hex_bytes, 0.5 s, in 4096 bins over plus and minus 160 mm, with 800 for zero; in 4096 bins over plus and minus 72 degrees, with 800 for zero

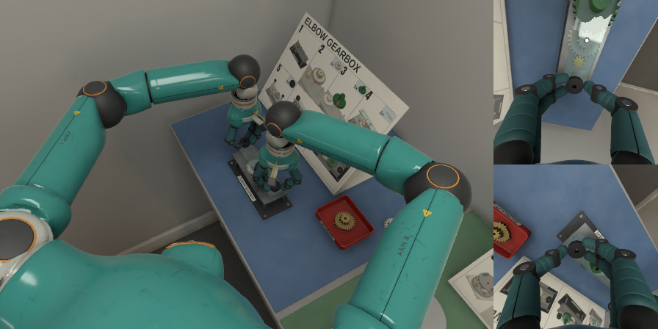R 63 790 508, -2 100 1, -98 -2 21, 21, tips 0 -20 145, 12 17 146, -12 19 146. L -13 790 645, -1 100 0, -76 0 -65, 22, tips 0 20 145, 12 -18 146, -12 -20 147. Base. Camera 895, -1 81 58, 100 1 0

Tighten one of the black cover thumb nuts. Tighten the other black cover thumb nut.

7EE8067DF7FB8023F1B7E8007BA8088008688038008488038068007E57F98023F4B998008458018007A88028007B9802800800800
